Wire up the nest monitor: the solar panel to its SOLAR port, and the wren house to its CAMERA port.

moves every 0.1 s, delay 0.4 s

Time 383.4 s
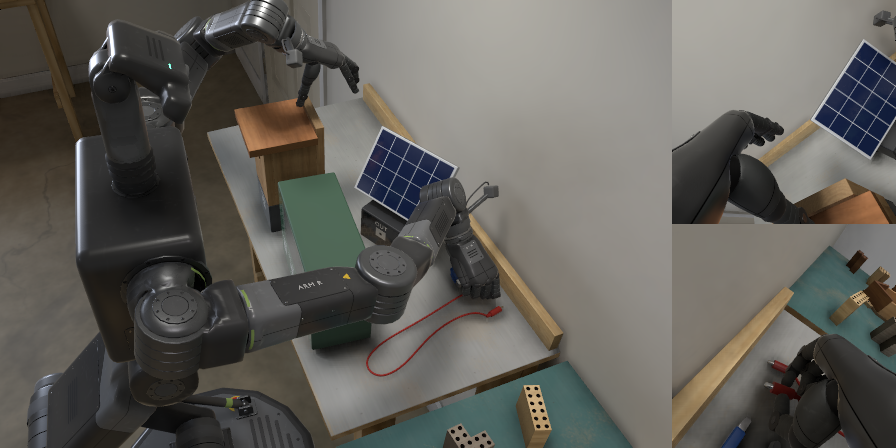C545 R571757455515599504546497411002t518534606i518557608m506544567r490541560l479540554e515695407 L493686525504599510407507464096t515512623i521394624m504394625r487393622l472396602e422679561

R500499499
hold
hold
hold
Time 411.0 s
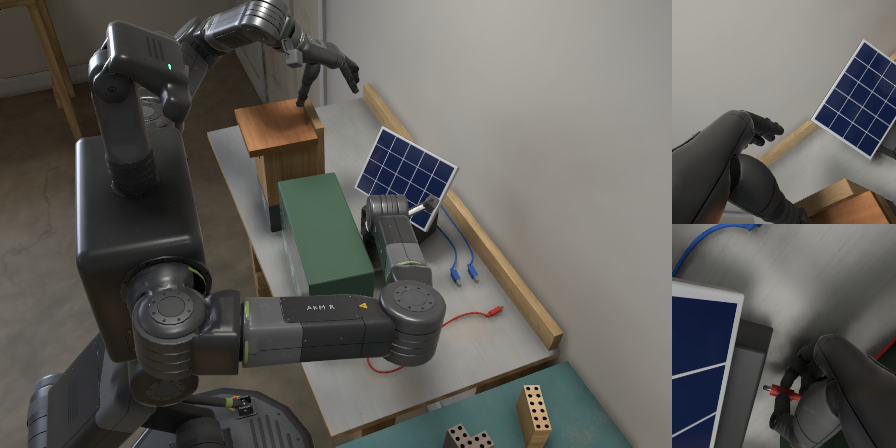C545 R516755487471553580527584453000t518535606i518556609m507544563r490543556l478542551e523690385 L493686525504599510407507464096t515512623i521394624m504394625r487393622l472396602e422679561

hold
hold
R500499499
hold
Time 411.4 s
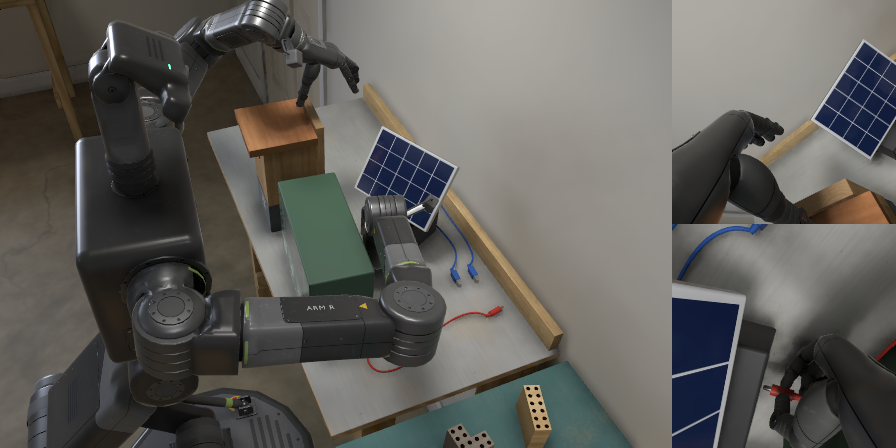C545 R517755487472553580527585454000t518535606i518556609m507544563r490543556l478542551e523690384 L493686525504599510407507464096t515512623i521394624m504394625r487393622l472396602e422679561

R501499500
R501499501
R501499501
R501499501
R501499501t501506498i502493496m500501499
R502500501t501507497i502492495
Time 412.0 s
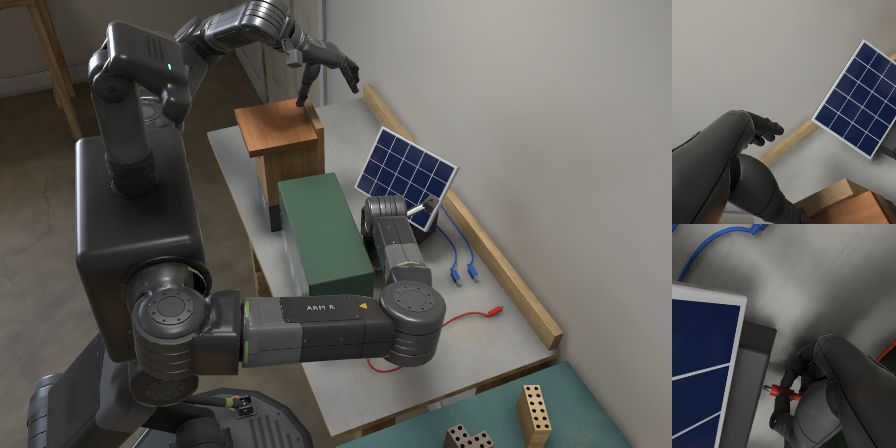C545 R517755488472553580527585454000t518535606i518556609m507544563r490543556l478542551e523690385 L493686525504599510407507464096t515512623i521394624m504394625r487393622l472396602e422679561

Rt501508497i502491495
Rt501509496i501490494
hold
hold
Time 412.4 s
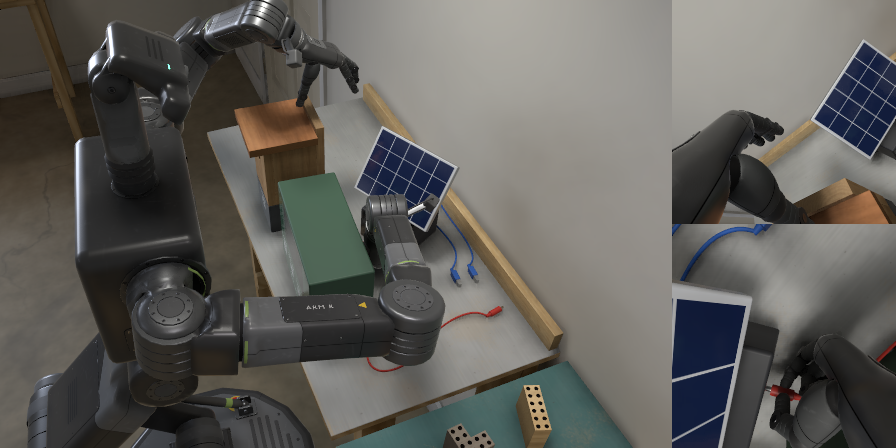C545 R518755488472553580527585454001t517535606i519556609m507545562r490543556l478542551e523691385 L493686525504599510407507464096t515512623i521394624m504394625r487393622l472396602e422679561

hold
hold
R500499500t502510495i502489493
R501499501t502511495i502488492
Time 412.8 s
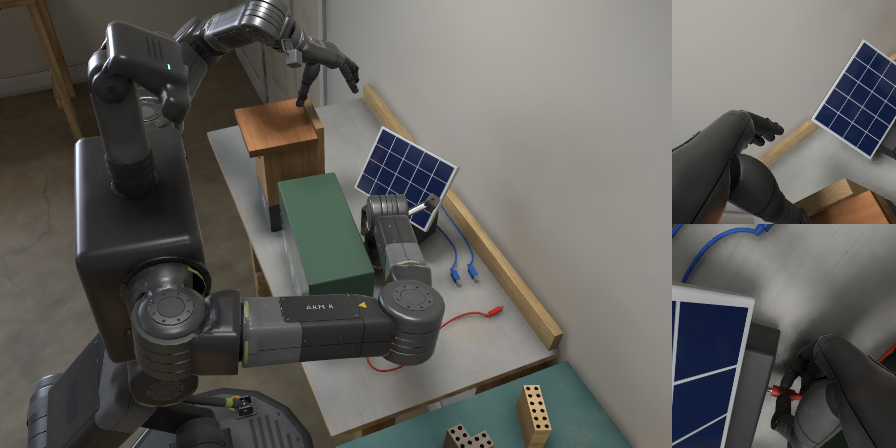C545 R518755488472553580527585454001t516535606i518556609m507545562r490543556l478542551e523691386 L493686525504599510407507464096t515512623i521394624m504394625r487393622l472396602e422679561

R501499502
R502499502i502488492
R502498503t503510495
R502498503
R501499502
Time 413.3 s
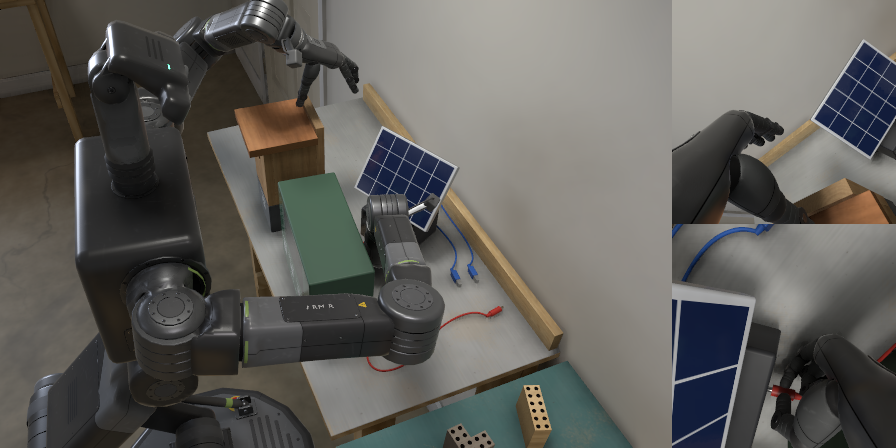C545 R518756488472553580527584454000t516536606i525556610m507545562r490543556l478542551e522691386 L493686525504599510407507464096t515512623i521394624m504394625r487393622l472396602e422679561

Rt505510495i502489493
Rt505511494i502488492
hold
Rt504511495
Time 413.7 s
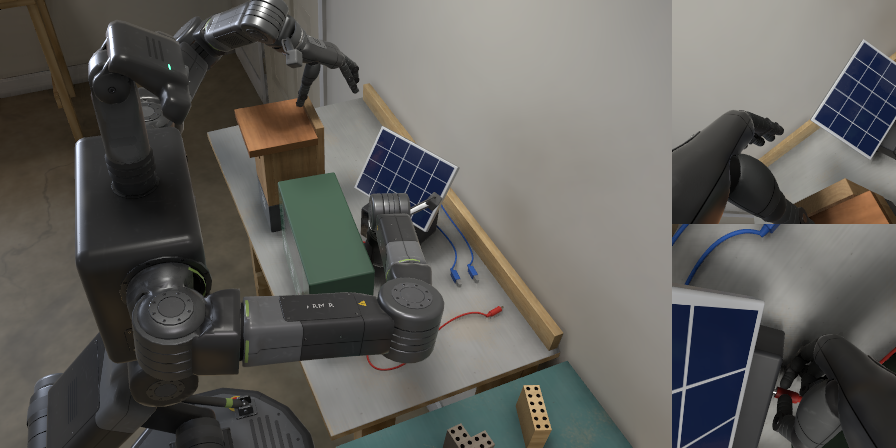C545 R519755489472553580527584454001t515535606i519556610m507545562r490543556l478542551e522691387 L493686525504599510407507464096t515512623i521394624m504394625r487393622l472396602e422679561

Ri496488492
hold
R500498500t504508497i496489492
R497499499t504507498i499489493
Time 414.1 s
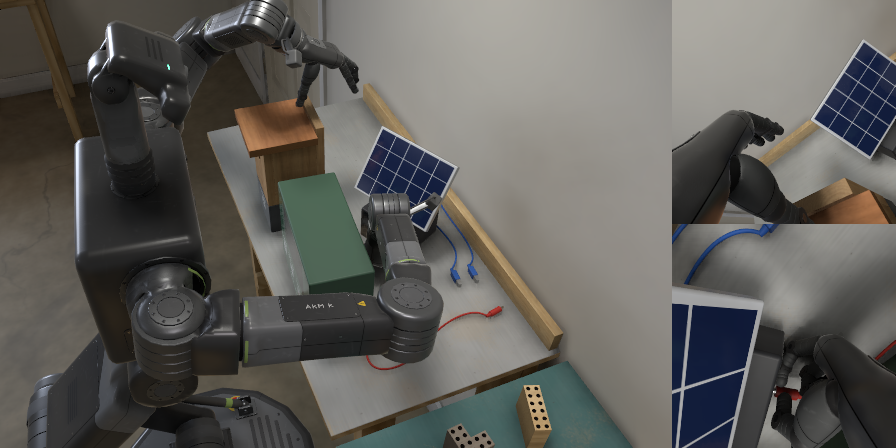C545 R519756489472553580527584454000t516536605i526555609m507545562r490543556l478542551e522691387 L493686525504599510407507464096t515512623i521394624m504394625r487393622l472396602e422679561

R496499498i500490493
R496499498i501491494
R496499499t502508496i501493496
R497500498t499502499i500500501m500499502
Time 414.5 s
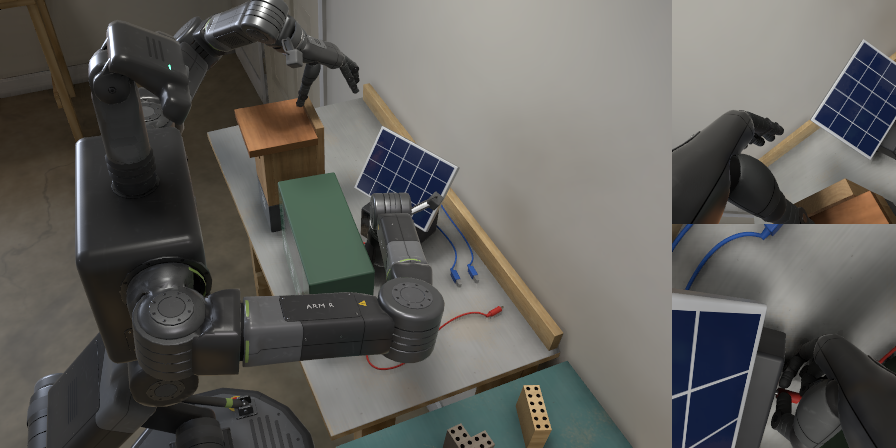C545 R519755489472553580527585454001t517535606i519556610m507545562r490543556l478542551e522691386 L493686525504599510407507464096t515512623i521394624m504394625r487393622l472396602e422679561

R497500498m500499503r500499501l500499501
Rm500499503r500499502l500499502
R498499499i500499500m500500502
Rm500500502
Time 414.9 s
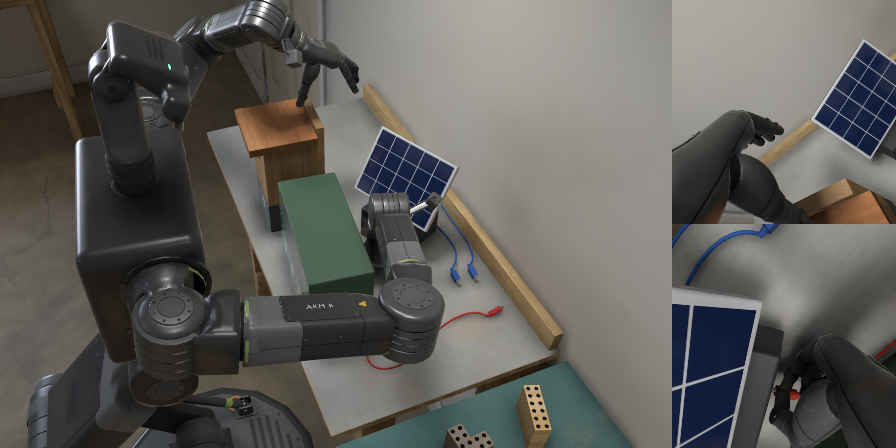C545 R519755489472553580527585454000t519539605i520550605m507545562r490543556l478542551e522691386 L493686525504599510407507464096t515512623i521394624m504394625r487393622l472396602e422679561

Rl501500501
hold
R500497498
R500495496
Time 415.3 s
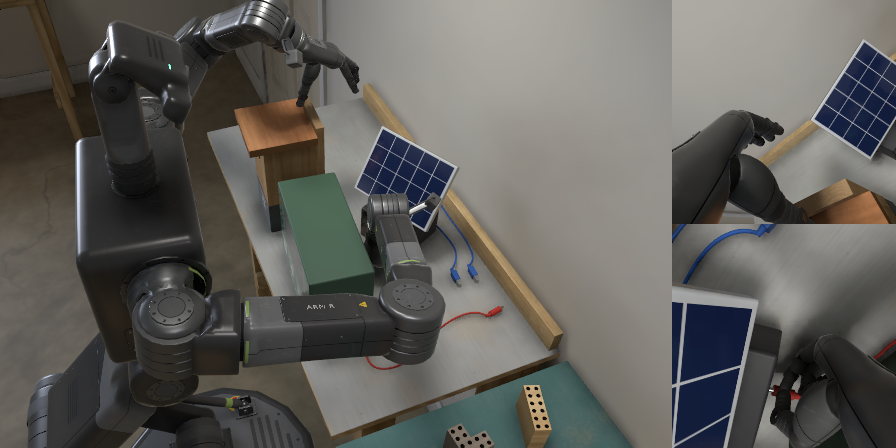C545 R518755489472553580527585454000t518539605i520550606m507544565r490542558l478541553e523691386 L493686525504599510407507464096t515512623i521394624m504394625r487393622l472396602e422679561

R502492492500499500500t499503499i500498500
R504491489501497499500t500504499m500500499l500500499
R505489488501495499500i501496499m500500498r499500499
R505489489501495499500t501504498m500500497r499501498l500501498
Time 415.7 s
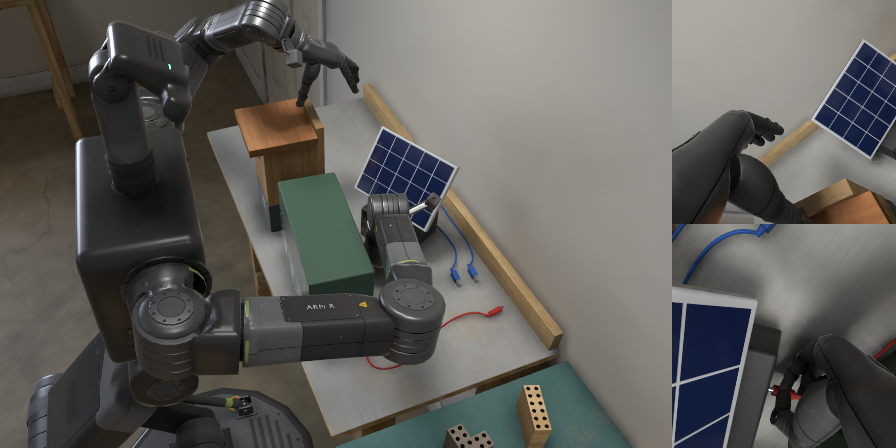C545 R518754488472553580527585454000t518539605i520551606m507544566r490542559l479541554e523690385 L493686525504599510407507464096t515512623i521394624m504394625r487393622l472396602e422679561

R504489490501494499500t500505498m500501498
R504490489501493498500i500496498m500501498r500501498
R504490489501493498500l500500499
R505490489501493499500
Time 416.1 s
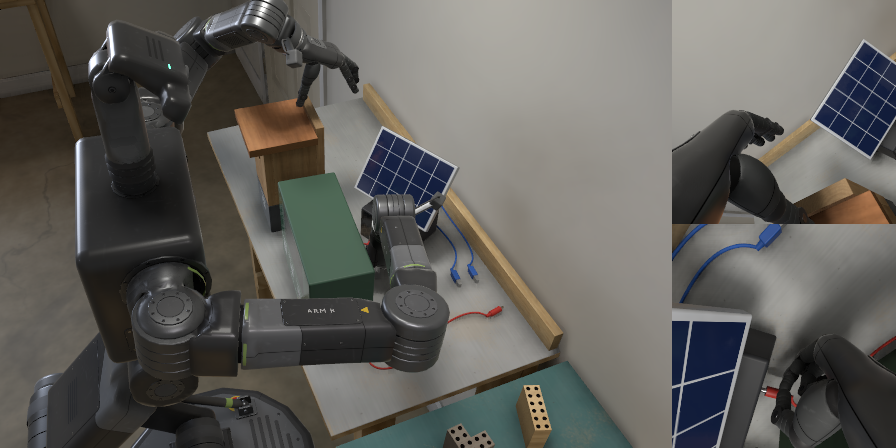C545 R520750484468552579531585456000t518539606i520550607m507544565r490542558l478541553e524688380 L493686525504599510407507464096t515512623i521394624m504394625r487393622l472396602e422679561

R504492492501494499500
R503495494
hold
R499498499500499500500
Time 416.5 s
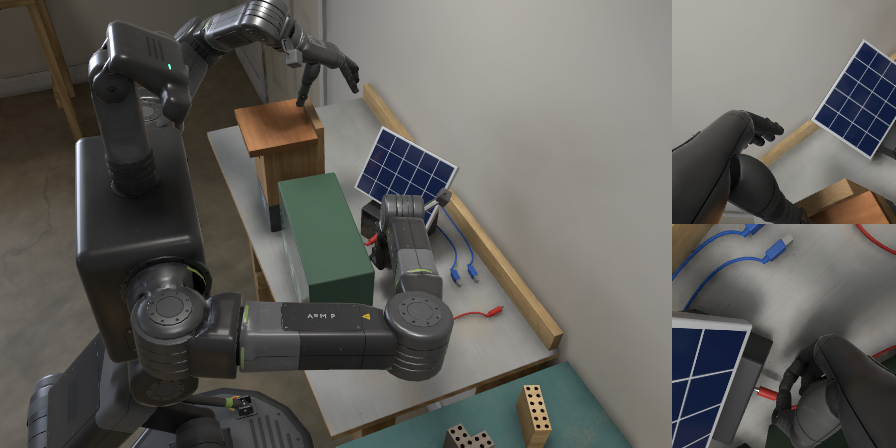C545 R522747480462552576536584461000t518540606i519550607m507545563r490543556l478542551e524687376 L493686525504599510407507464096t515512623i521394624m504394625r487393622l472396602e422679561

hold
hold
hold
Rt500504499i500497500
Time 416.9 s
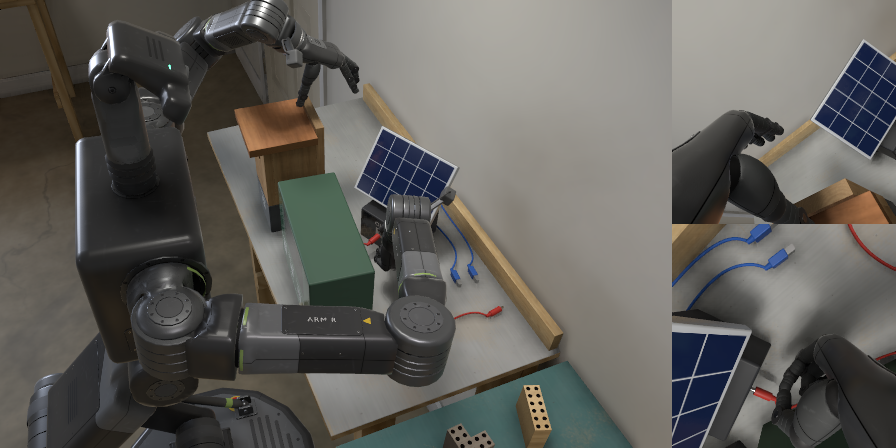C545 R522746479459552575538584462000t518540606i519550607m507545563r490543556l478542551e524686375 L493686525504599510407507464096t515512623i521394624m504394625r487393622l472396602e422679561

Rt501498506i498509511m500499502
Rt497477518i495531519m500499505r500499502l500500501
Rt497458517i494548515m500499508r500499503
Rt497457511i498544505m500499509r500497507l500499504
Rt501471501m499500507r500498508l501498505
Rt501486498i502510498r500499506
Rt500493498i501504499
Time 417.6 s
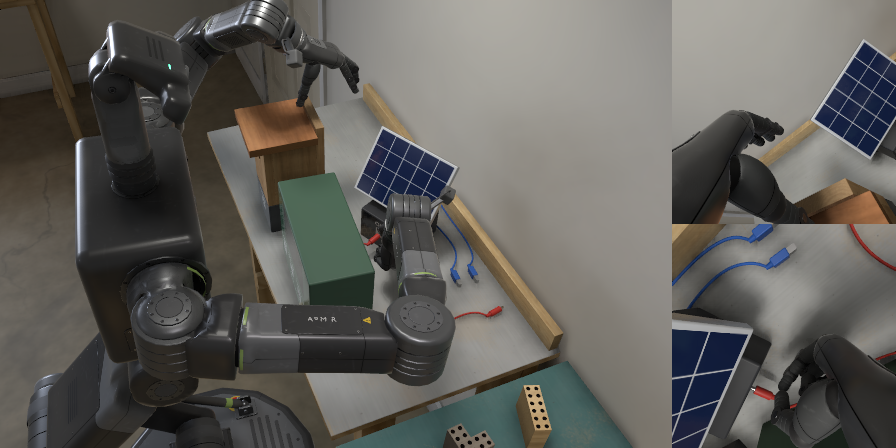C545 R522745479459552575538584462013t517528619i516569624m507544566r490542557l478542551e524686375 L493686525504599510407507464096t515512623i521394624m504394625r487393622l472396602e422679561

Rr500500502l500500502
hold
R500500499t500510501i500496501r500500501l500499503
R499501500t500516501i500491501
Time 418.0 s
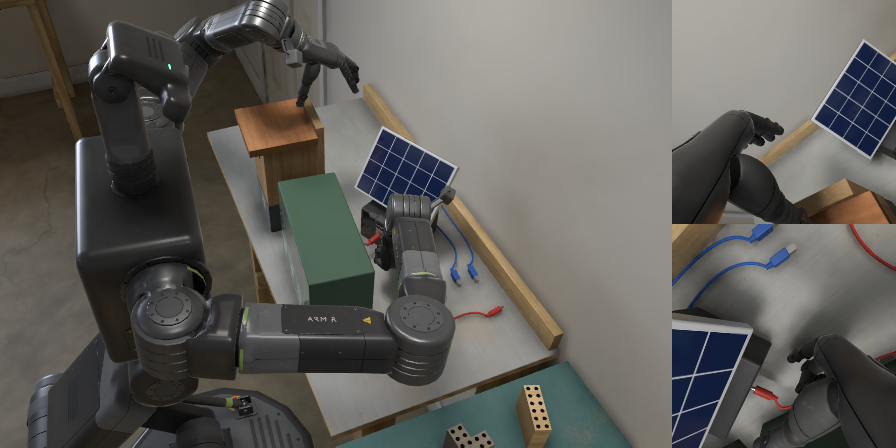C545 R522745479459552575538584462070t516490624i515605624m506544574r490540565l478540557e524686375 L493686525504599510407507464096t515512623i521394624m504394625r487393622l472396602e422679561

R498502502t500516501i500488501
R498503503t500512500i500491500
R498504504t500513500i500490499
R497505504t500514500i500489500
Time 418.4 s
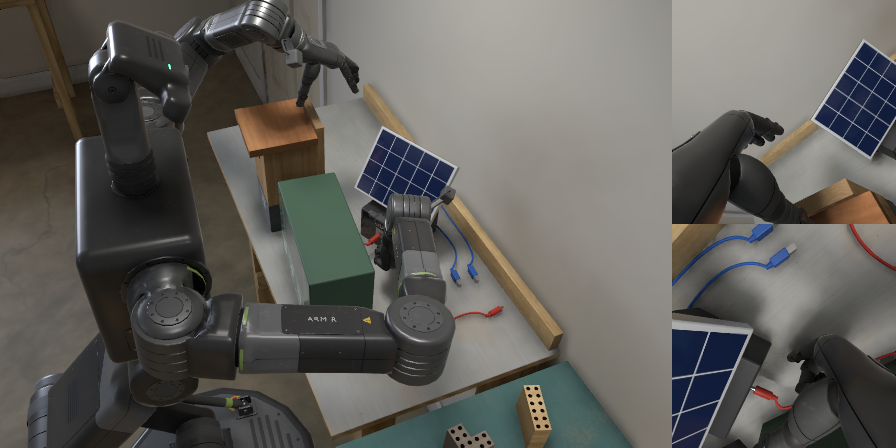C545 R522746479459552575538584462064t515493624i515601625m506544574r490540566l478539559e524687375 L493686525504599510407507464096t515512623i521394624m504394625r487393622l472396602e422679561

R496505504t500514500i500489500
R497505504t500510500i500488500
R497504504t500508500i500488500
R497504503t500501500i500489500
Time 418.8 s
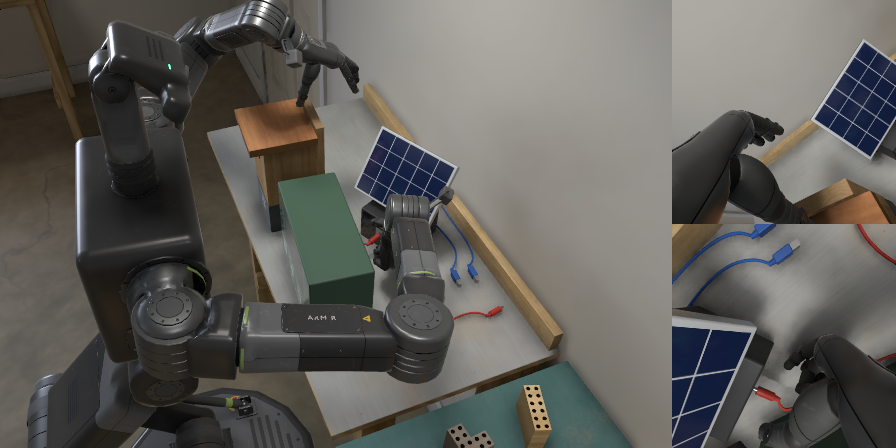C545 R522747481459552575538584462040t515511624i515588625m506544574r490540566l478539560e524688377 L493686525504599510407507464096t515512623i521394624m504394625r487393622l472396602e422679561

R497504503t500502500i500495500e499499506
R497504504i500497499
R496503504t501509498i501492498m500500498r500500498l501501498
R496505504t500501500i500499500m501500500r500500499l501500500
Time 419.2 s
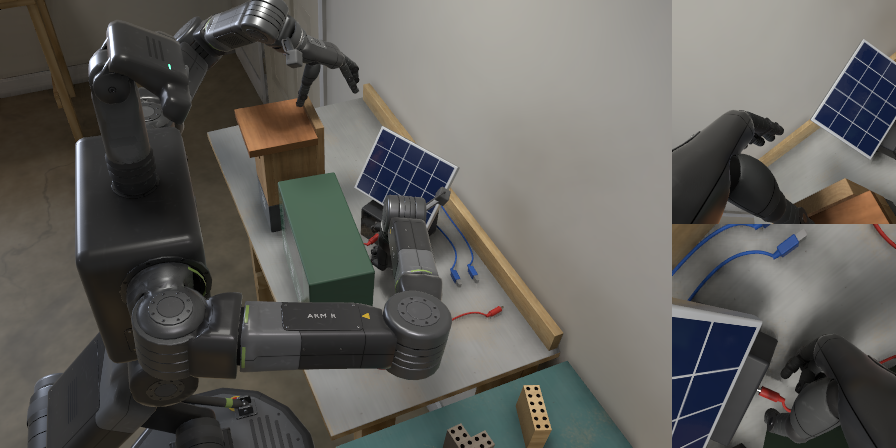C545 R521750483459552575538584462020t515524624i515573626m506544574r490540566l478539560e524689379 L493686525504599510407507464096t515512623i521394624m504394625r487393622l472396602e422679561

R497504504t500506499i500493499m500500499r500500499l501500499
R497504504t499497501i499503501m500500501r500500501l500500501
R497502504
R497501502
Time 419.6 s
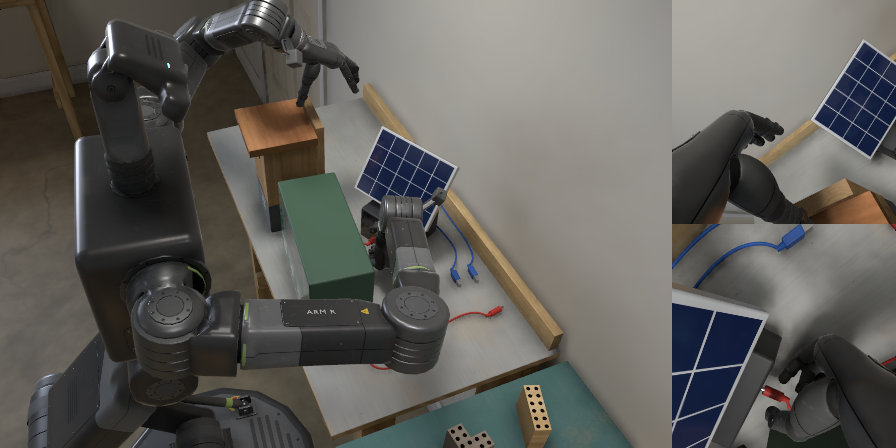C545 R519752485459552575538584462011t516529624i516565624m506544573r490540565l479539559e523689382 L493686525504599510407507464096t515512623i521394624m504394625r487393622l472396602e422679561

hold
R499499499
hold
hold
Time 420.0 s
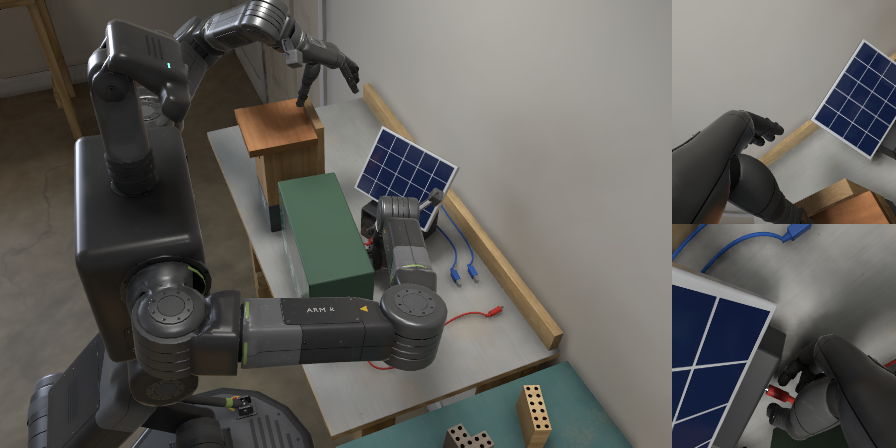C545 R518754487459552575538584462014t515527624i515567625m506544574r490540566l479539559e523690384 L493686525504599510407507464096t515512623i521394624m504394625r487393622l472396602e422679561

R500499498t500504499i500498499
R500499496t501508498i501493498m500500499r500500498l500500499
Rt500505500i500496500m500500501r500501500l501500500
R499498498r500500501l501500500
Rt499501501i499500501m500500501r500500501l500500501
Rt500503500i500497500
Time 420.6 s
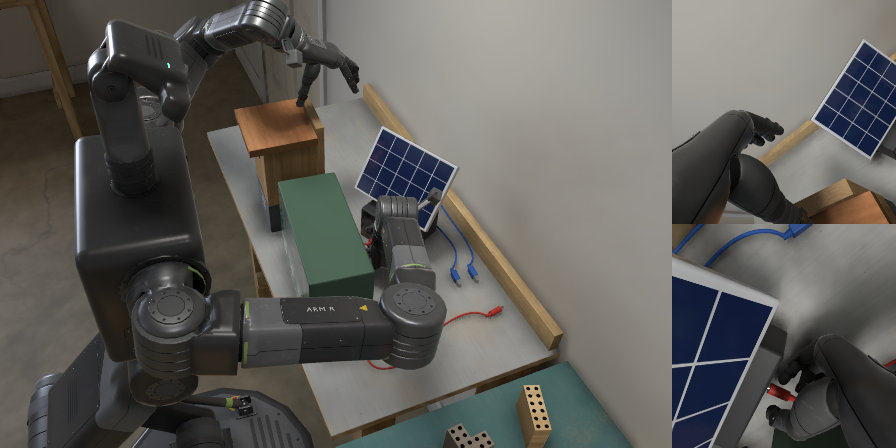C545 R518754487459552575538584462013t515527624i516567625m506544574r490540566l479539560e523690383 L493686525504599510407507464096t515512623i521394624m504394625r487393622l472396602e422679561

Rt500504500i500496500
Rt500504500i500496500
Rt500504500i500496500
Rt500504500i500499500
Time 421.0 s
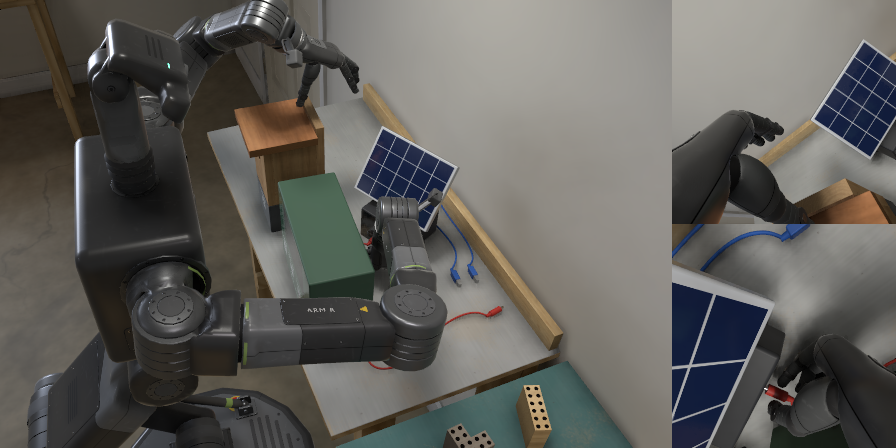C545 R518754486459552575538584462007t515532624i515564625m506544575r490540566l479539560e523690383 L493686525504599510407507464096t515512623i521394624m504394625r487393622l472396602e422679561

Rt501506498i501494498m500500499r500500499l500500499
Rt501513495i502487495m500500497r500500497l501500497
Rt502518492i504480492
Ri503482493m500500497r500500497
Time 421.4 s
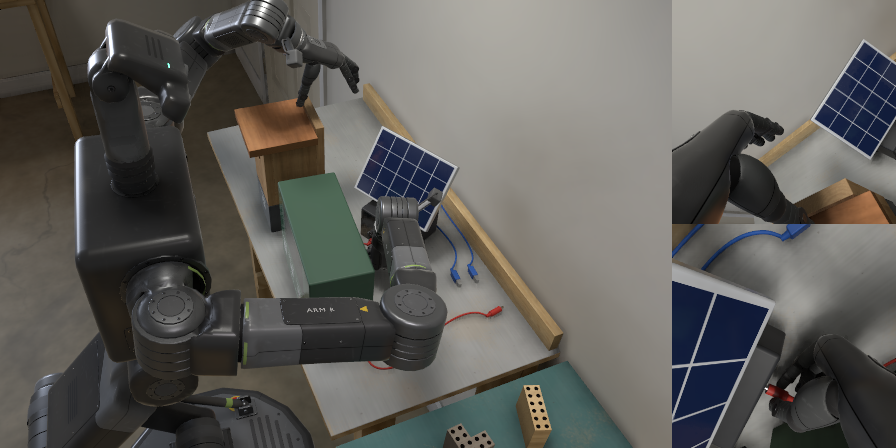C545 R518754486459552575538584462002t515536625i515560626m506544575r490540566l479539560e523690383 L493686525504599510407507464096t515512623i521394624m504394625r487393622l472396602e422679561

Rt502518493i503481492m500500497r500500497l501500497
Rt502517494m500500497
Ri503481493m500500497r500500497
Ri503482493m500500497r500500497l500500498
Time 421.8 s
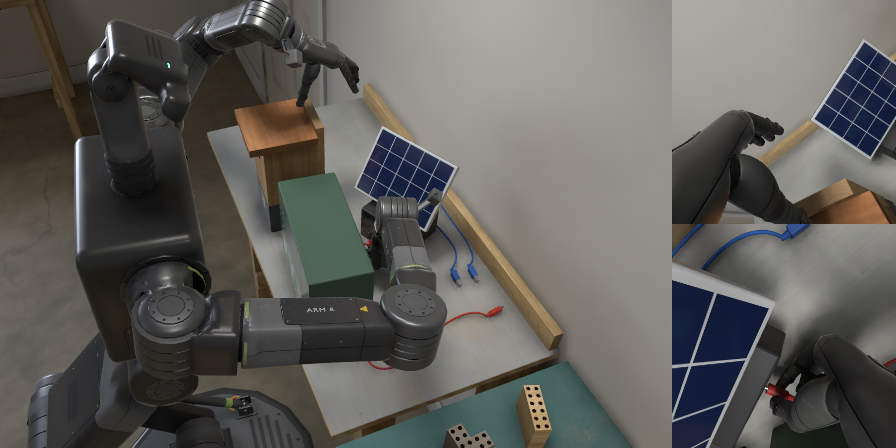C545 R518754486459552575538584462000t515537623i517559625m506544572r490540563l479539557e523690383 L493686525504599510407507464096t515512623i521394624m504394625r487393622l472396602e422679561

hold
Rt502518493m500500497r500501497l500500498
hold
hold
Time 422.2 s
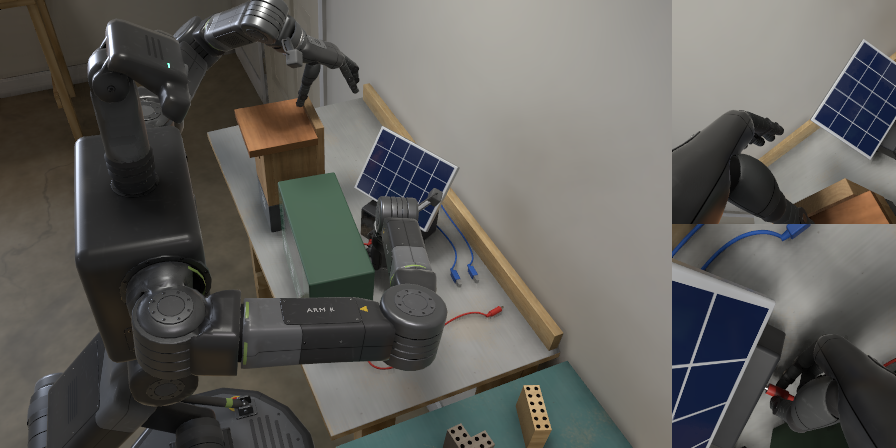C545 R518754486459552575538584462000t515537624i516558625m506544568r490540560l479539554e523690383 L493686525504599510407507464096t515512623i521394624m504394625r487393622l472396602e422679561

Rm500500497r499501499l500501499
hold
R499498498
R500497498m500501499r500501499l500501499
R500497499
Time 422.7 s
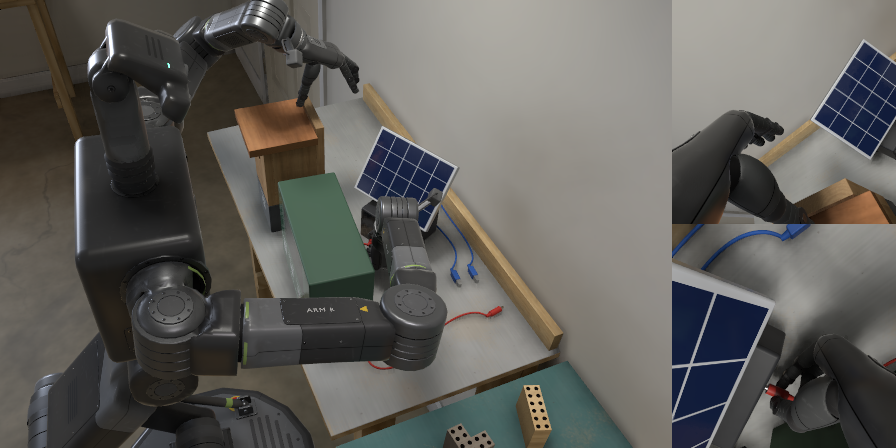C545 R518754486459552575538584462000t515537624i516558625m506544565r490541557l479539552e523690383 L493686525504599510407507464096t515512623i521394624m504394625r487393622l472396602e422679561

R501498500
R501498501
R502498501
R502498501
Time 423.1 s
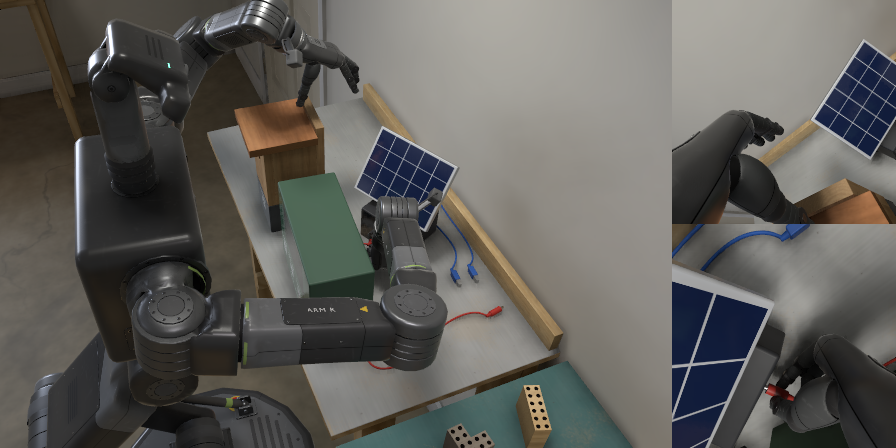C545 R518754486459552575538584462000t515537624i516558625m506545563r490542556l478541551e523690383 L493686525504599510407507464096t515512623i521394624m504394625r487393622l472396602e422679561

R503498502
hold
hold
hold
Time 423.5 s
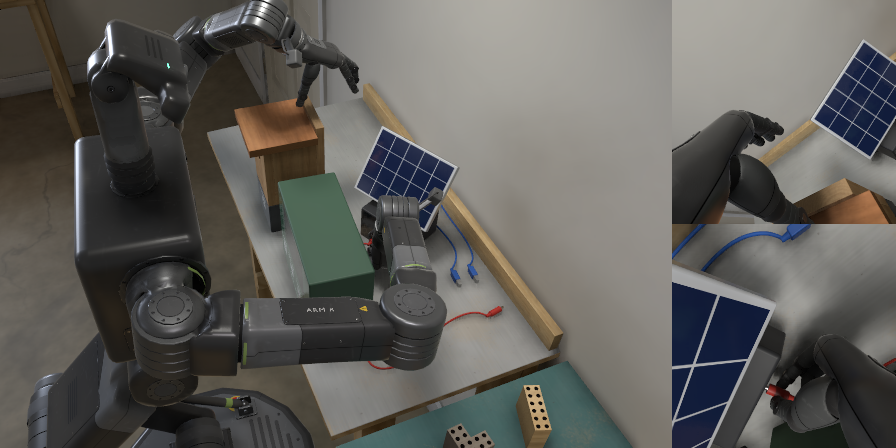C545 R519754486459552575538584462000t514537624i516559625m506545563r490542556l478541551e523690383 L493686525504599510407507464096t515512623i521394624m504394625r487393622l472396602e422679561

hold
R501497501t504517494r500501499l500501500
hold
R502496501
hold
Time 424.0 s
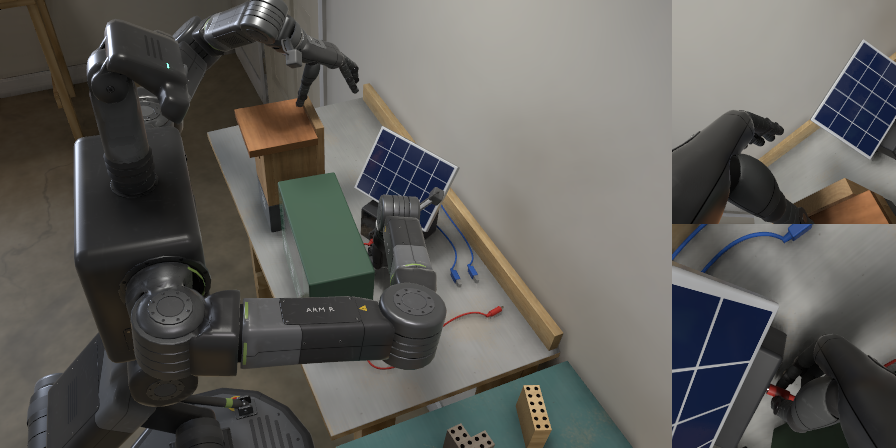C545 R519754487459552575538584462000t514537623i516559625m506545563r490542556l478541551e523690384 L493686525504599510407507464096t515512623i521394624m504394625r487393622l472396602e421679561

hold
hold
R502497502t504520492i504478491
R503497503i504477490
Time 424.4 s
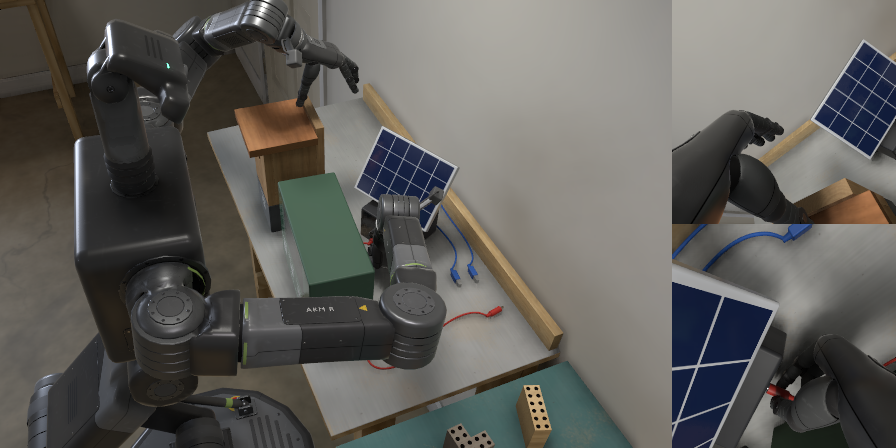C545 R519753487459552575538584462000t515538624i516559625m506545563r490543556l478542551e523690384 L493686525504599510407507464096t515512623i521394624m504394625r487393622l472396602e421679561

hold
R504497503t504520492
Ri501476489
R504496504
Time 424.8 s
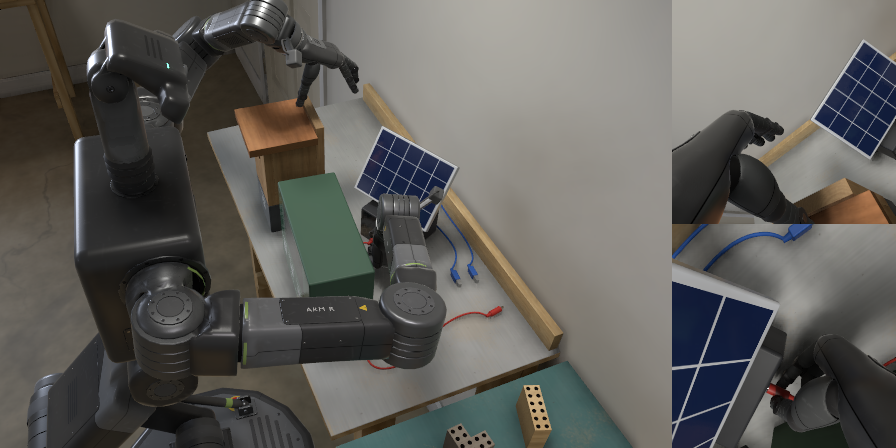C545 R519753487459552575538584462000t515538623i517559625m506545563r490543556l478542551e523690384 L493686525504599510407507464096t515512623i521394624m504394625r487393622l472396602e421679561

Rt506519492
Rt508519492i504477490
hold
hold
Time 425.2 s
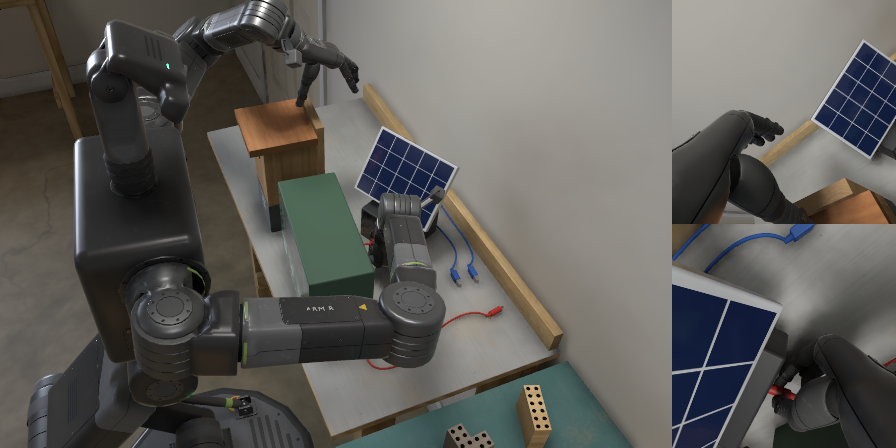C545 R519753487459552575538584462000t513539623i515559625m506545563r490543556l478542551e523690385 L493686525504599510407507464096t515512623i521394624m504394625r487393622l472396602e421679561

Ri499476488
hold
hold
Rt508519492i502476490
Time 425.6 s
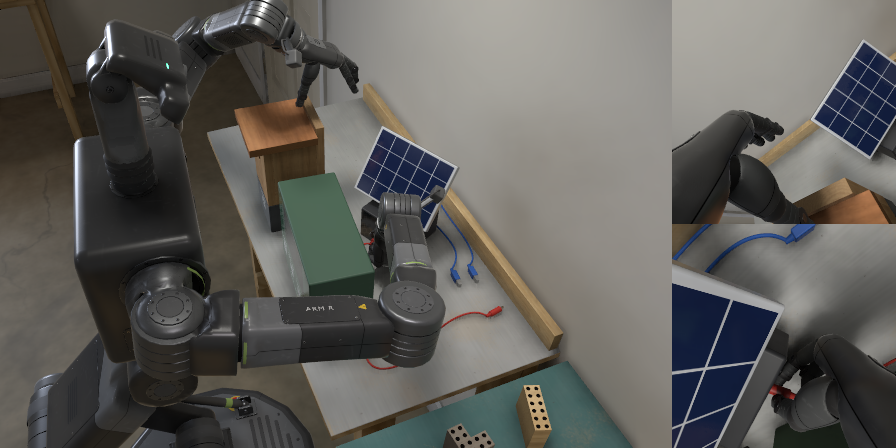C545 R519753487459552575538584462000t515539623i523559626m506545563r490543556l478542551e523690385 L493686525504599510407507464096t515512623i521394624m504394625r487393622l472396602e421679561

hold
hold
hold
R501499500
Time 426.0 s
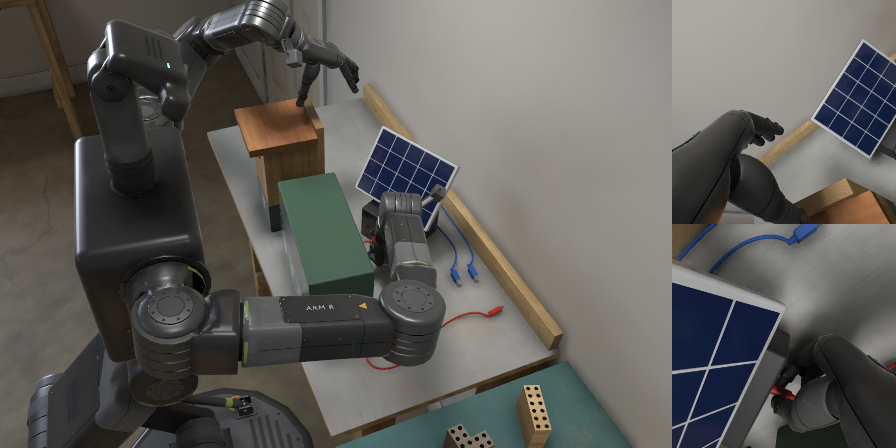C545 R520753488459552575538584462000t514538623i516559625m506545563r490543556l478542551e523690385 L493686525504599510407507464096t515512623i521394624m504394625r487393622l472396602e421679561

R501500500
hold
R502500501
Ri504478490
hold
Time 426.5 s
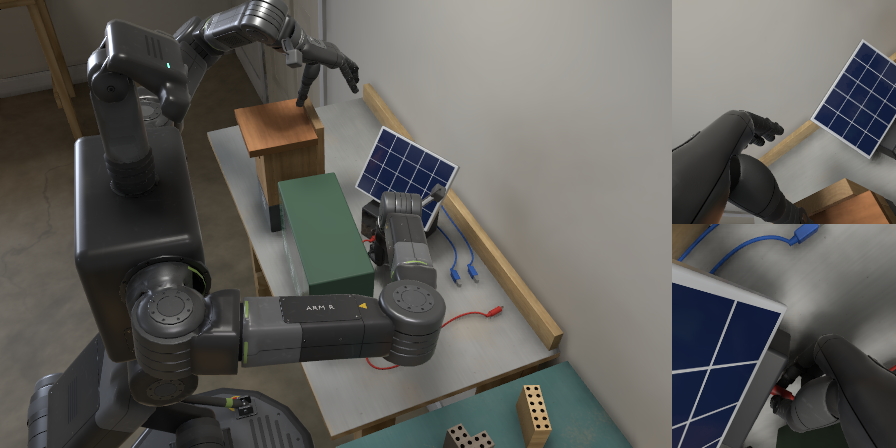C545 R520753488459552575538584462000t515538623i516559625m506545562r490543556l478542551e523690385 L493686525504599510407507464096t515512623i521394624m504394625r487393622l472396602e422679561

hold
Ri501477489
R502497502
hold
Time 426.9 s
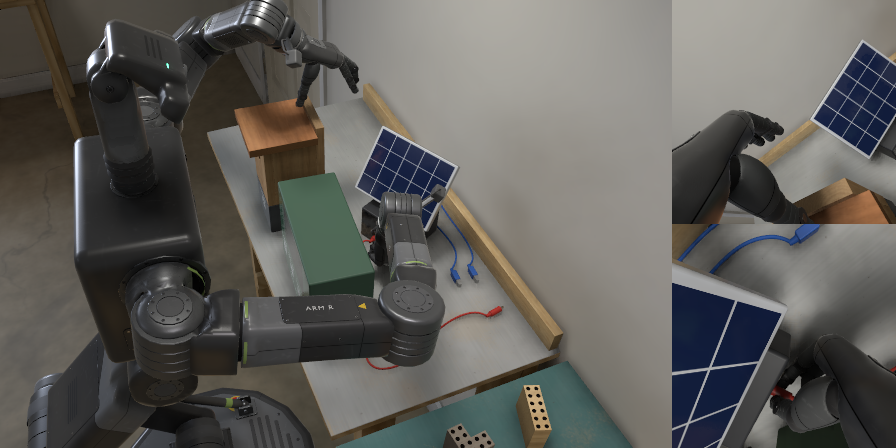C545 R520753488459552575538584462000t516538623i519558625m506545562r490543556l478542551e522691385 L493686525504599510407507464096t515512623i521394624m504394625r487393622l472396602e422679561

R500499499t507520492i504481492
R499499498t507519493
R499499497
R500498497t505518493
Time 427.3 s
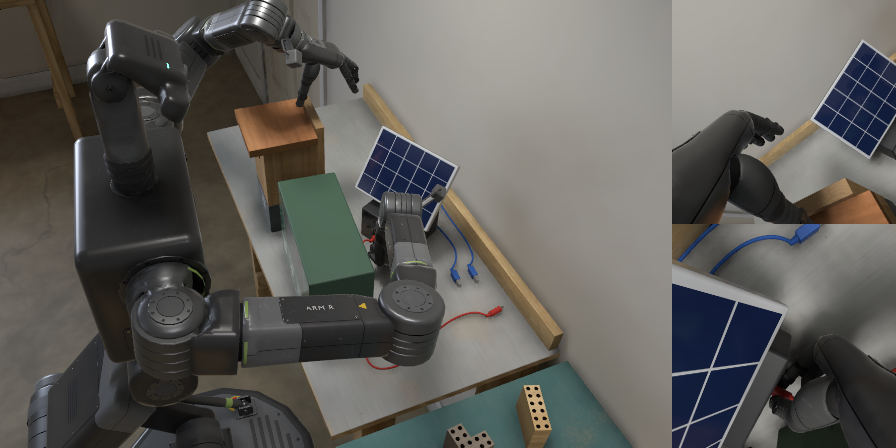C545 R520753488459552575538584462000t516537624i516558625m506545562r490543556l478542551e522690385 L493686525504599510407507464096t515512623i521394624m504394625r487393622l472396602e421679561

R499498497
hold
hold
hold
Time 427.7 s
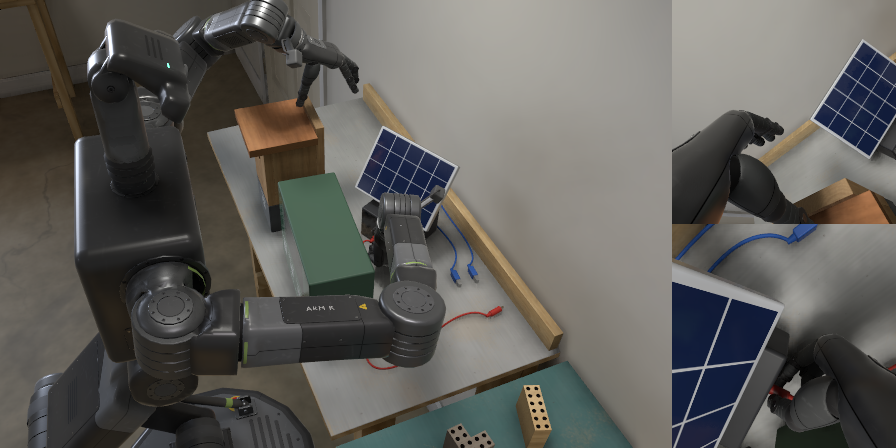C545 R519753488459552575538584462000t519537624i520558625m506545563r490543556l478542551e523690384 L493686525504599510407507464096t515512623i521394624m504394625r487393622l472396602e422679561

Rt502509497i499488495
R500498499t499500500i500499500
Rt500499500i500501500
Rt500498500i500501500
Rt501498500i501501500
Rt500497500i500502500
Rt499491500i499509499m500499504r500499504l501498502
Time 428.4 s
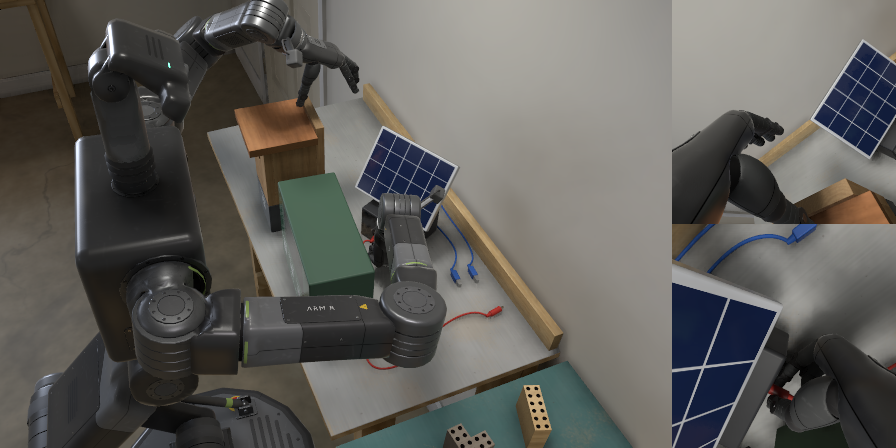C545 R519753488459552575538584462002t518536624i520560626m506545563r490543556l478542551e523690384 L493686525504599510407507464096t515512623i521394624m504394625r487393622l472396602e422679561

Rt498491500i497509499m500498507r500499503l500499503
Rt497493500i497506500m500498507r500498507l501498506
Ri497502500m500499507r500499504l500499504
R500497496i497500500m500500505
R501494491t499499500r500500502l500500502
